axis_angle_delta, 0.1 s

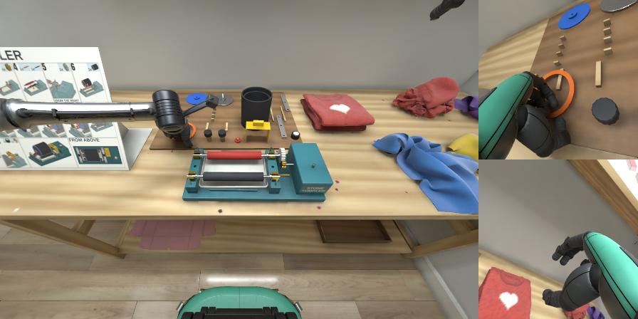R 572 -322 353, 49 -9 -87, 85 -16 50, 48, tips 15 15 125, 24 78 126, 6 79 126, -10 40 66, -21 39 59. L 597 177 7, 9 -3 -100, -86 -51 -7, 9, tips 18 -30 106, 18 -64 108, 6 -43 74, -10 -40 66, -22 -39 60. Base. Head 0 34. Camera 201 0 374, 65 0 -76, 0 -100 0

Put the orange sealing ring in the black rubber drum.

right position: 0.0 0.0 0.0; gripper: 4.8; thumb: 0.0 -0.1 0.0; index: 0.0 0.0 0.0; middle: 0.0 0.0 0.0; ring: 0.0 0.0 0.0; little: 0.0 0.0 -0.1
left position: -0.1 0.0 -0.4; gripper: 0.2; thumb: 0.0 -0.5 0.0; index: 0.0 0.5 0.0; middle: 0.0 0.0 0.0; ring: 0.1 0.0 0.0; little: 0.0 0.0 -0.1
